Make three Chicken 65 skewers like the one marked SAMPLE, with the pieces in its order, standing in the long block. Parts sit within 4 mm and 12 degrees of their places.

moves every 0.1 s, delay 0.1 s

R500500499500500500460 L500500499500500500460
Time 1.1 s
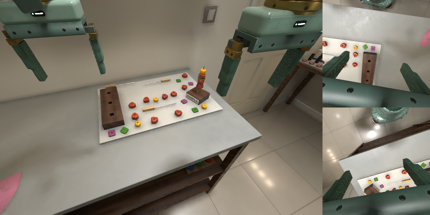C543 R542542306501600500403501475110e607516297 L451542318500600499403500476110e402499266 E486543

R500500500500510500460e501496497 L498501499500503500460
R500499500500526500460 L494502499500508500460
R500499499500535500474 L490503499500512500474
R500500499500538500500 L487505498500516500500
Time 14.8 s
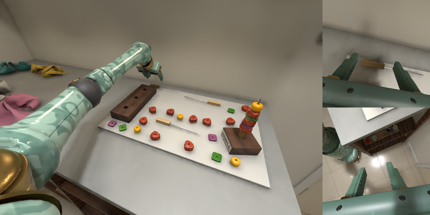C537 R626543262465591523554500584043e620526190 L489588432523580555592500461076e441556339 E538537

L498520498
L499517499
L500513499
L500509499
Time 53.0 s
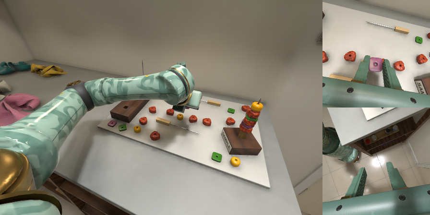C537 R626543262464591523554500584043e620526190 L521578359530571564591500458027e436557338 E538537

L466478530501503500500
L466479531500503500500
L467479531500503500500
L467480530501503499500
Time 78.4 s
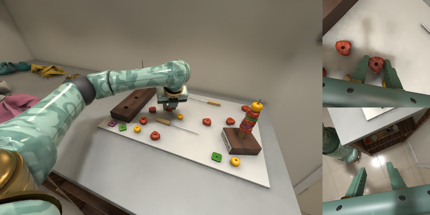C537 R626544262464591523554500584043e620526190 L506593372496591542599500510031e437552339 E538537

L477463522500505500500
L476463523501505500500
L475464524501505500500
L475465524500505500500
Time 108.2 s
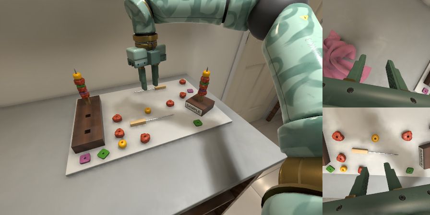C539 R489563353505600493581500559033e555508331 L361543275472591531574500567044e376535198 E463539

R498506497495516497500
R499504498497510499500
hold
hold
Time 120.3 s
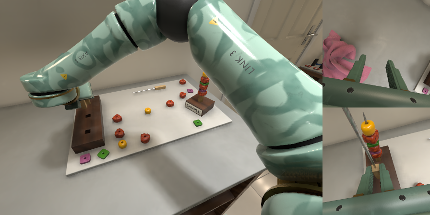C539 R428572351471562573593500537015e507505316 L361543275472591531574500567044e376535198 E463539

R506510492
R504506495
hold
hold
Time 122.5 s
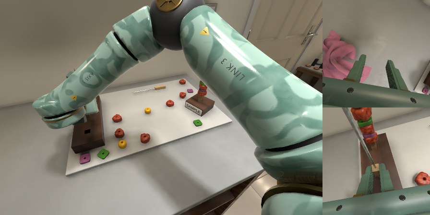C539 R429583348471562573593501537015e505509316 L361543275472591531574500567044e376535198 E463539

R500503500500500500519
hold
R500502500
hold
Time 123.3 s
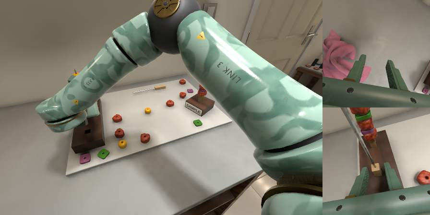C539 R429586348471562573593501537034e504511317 L361543275472591532574500567044e376535198 E463539

R519489484499498499500
R532488496498497499500
R542491513497497499510
R544496527497498498500e547490519
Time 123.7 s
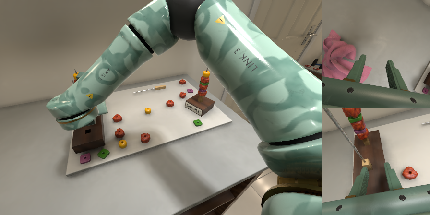C539 R439582346469564570592501540038e511505319 L361543275472591532574500567044e376535199 E463539

R542498534497498498500
R540499536497497498500e555510524
R540500537497497498500e559523526
R541500538497498499500e560526521
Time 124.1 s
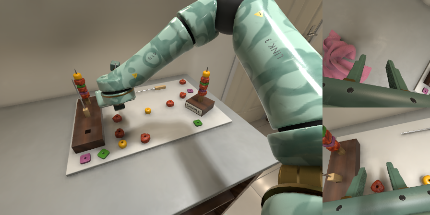C539 R457581360468568566590500544044e533505328 L361543275472591532574500567044e376535198 E463539

R541500537497498499500e556527514
R540499536498497498500e551523507
R540500537497497498500e547524503
R539499537497497499500e543525500
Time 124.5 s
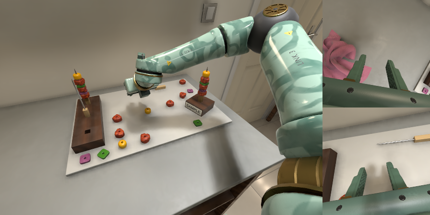C539 R474581376467572561588500548044e558516334 L361543275472591532574500567044e376535198 E463539

R540500537498497498500e536523498
R540499536498497498500e530518496
R540499536498497498500e526516496
R539499536498498499500
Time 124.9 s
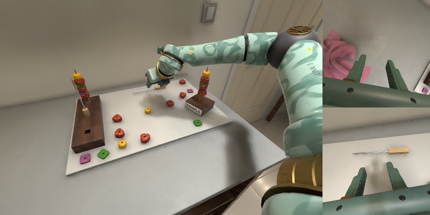C539 R491581392466575557586500552044e574526334 L361543275472591532574500567044e376535198 E463539

R539500536497498499500
R539499536497497498500
R540499536498497498500
R539499535498497498500
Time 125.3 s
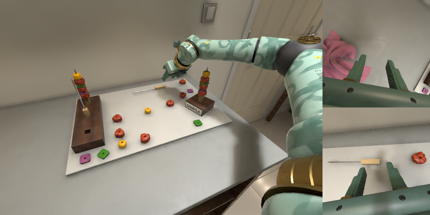C539 R509581409465578551583501555044e581530332 L361543275472591532574500567044e376535198 E463539

R539500535498497498500
R535503533499497498500
R530506528499498498500
R521509519499498498500
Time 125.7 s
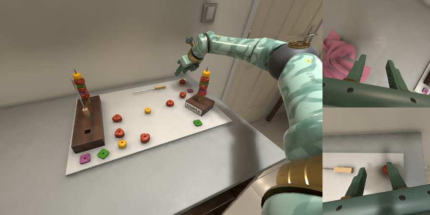C539 R524582424465581547581501559044e579533333 L361543275472591532574500567044e376535198 E463539

R512511510
R506507504
hold
hold
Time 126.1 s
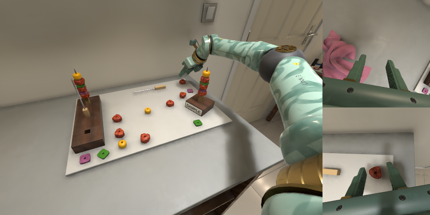C539 R529586428465582546580500560044e575536335 L361543275472591531574500567044e376535198 E463539

hold
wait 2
R499500500
hold
hold
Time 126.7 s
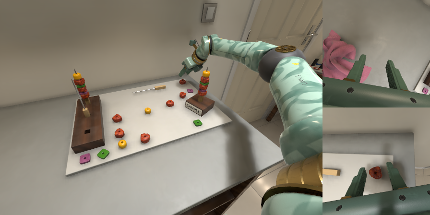C539 R529586428465582546580500560044e575536335 L361543275472591531574500567044e376535198 E463539

hold
R499505498
R498512497
R497516497
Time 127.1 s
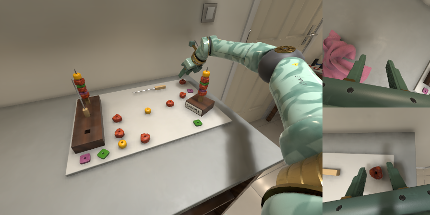C539 R528588428465582546580500560044e575536335 L361543275472591532574500567044e376535198 E463539

R498517497
R499516497
R500512499
R500508500
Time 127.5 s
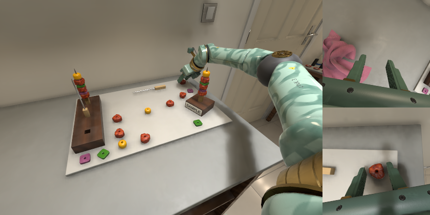C539 R528595427465582546580500560044e575539335 L361543275472591531574500567044e376535198 E463539

R500504500
hold
R500500499
R500499499500500500481
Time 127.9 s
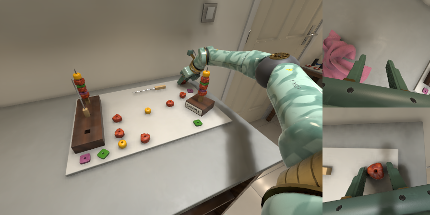C539 R528597427465582546580500560044e575540336 L361543275472591531574500567044e376535198 E463539

hold
hold
hold
R500498499
R497494497500500500495
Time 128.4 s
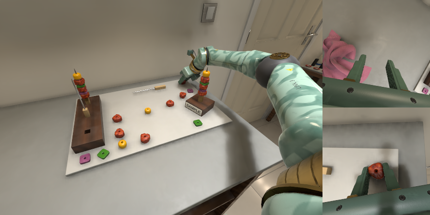C539 R528597427465582546580500560029e575540336 L361543275472591531574500567044e376535198 E463539

R492488493
R485483485e506484497
R478480478e507484497
R471478473e506486497
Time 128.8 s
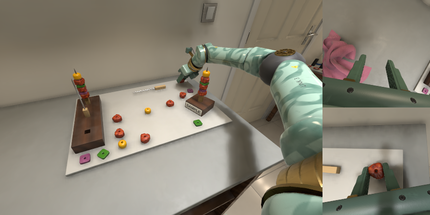C539 R524593423465582546580500560029e576537335 L361543275472591531574500567044e376535198 E463539

R467479470e503485497
R465479469
R465480468
R465481468
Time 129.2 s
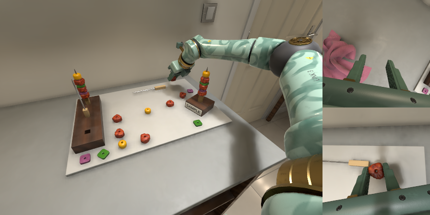C539 R510584411466581547580500560029e578530333 L360544275472591531574500567044e376535198 E463539

R464481468
R464481468499500500500
R464481467
R465482467
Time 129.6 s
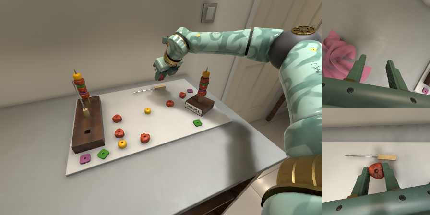C539 R494576397466582546580500560029e575525333 L360544275472591531574500567044e376535198 E463539

R465483468e480482500
R464483468
R465483467
R465482467
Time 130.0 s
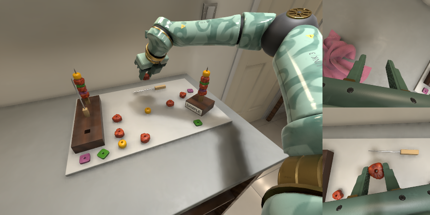C539 R479568383466582546580500560029e566517333 L361543275472591531574500567044e376534198 E463539

R464482467
R464483468
R464484467
R465484467e468483492
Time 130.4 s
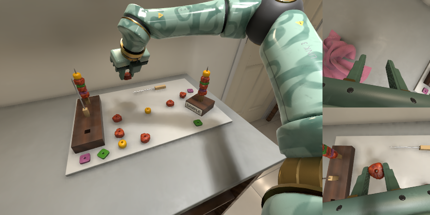C539 R464560369466582546580500559029e554510332 L361543275472591531574500567044e376534198 E463539

R465483467e467482489
R464482467
R465484468
R468485470
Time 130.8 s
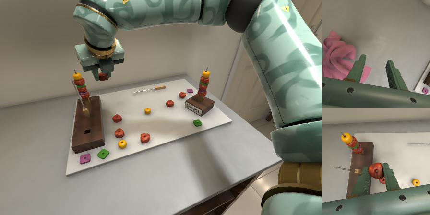C539 R448554355466582546580499559028e538503328 L361543275472591531574500567044e376535198 E463539

R472487473
R479490480
R486493486
R493496493
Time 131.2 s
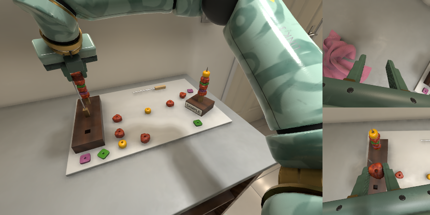C539 R435548343466582547580499559028e526500323 L361543275472591531574500567044e376535198 E463539

hold
hold
hold
hold
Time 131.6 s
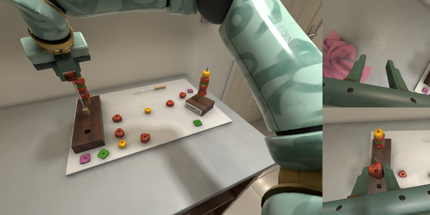C539 R433547342466582546580500560028e524499321 L361543275472591531574500567044e376535198 E463539

hold
R502499499
hold
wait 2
R492500509
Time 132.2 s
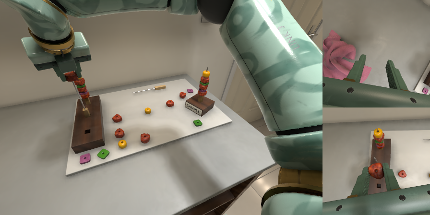C539 R434547342466582546580500560028e525499322 L361543275472591531574500567044e376535198 E463539

R485501518
R486502517
R492502510
R497504504
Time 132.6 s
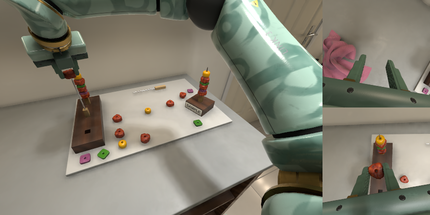C539 R429548347466582546580500559028e520502321 L361543275472591531574500567044e376535198 E463539

R499506501
R500509500
R501512499
R501519499
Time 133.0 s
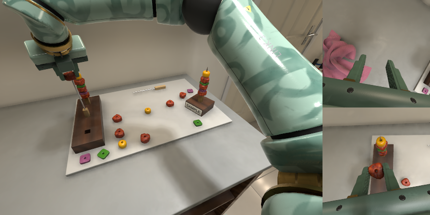C539 R428551348466582546580500560028e519504322 L361543275472591531574500567044e376535198 E463539

R501528500
R500540500
R500548500
R501544500
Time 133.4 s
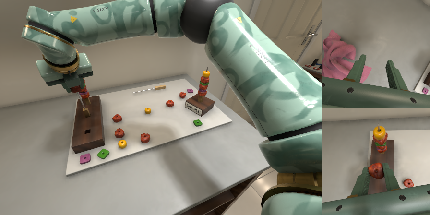C539 R428564348466582546580500560028e518509325 L361543275472591532574500567044e376535198 E463539

R501534499
R501521499
R501510499500500500515
hold
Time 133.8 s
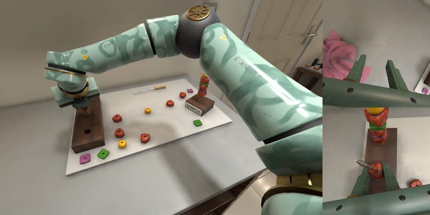C539 R428579348466582546580500560028e517517328 L361543275472591531574500567044e376535198 E463539

hold
R500499500
hold
hold
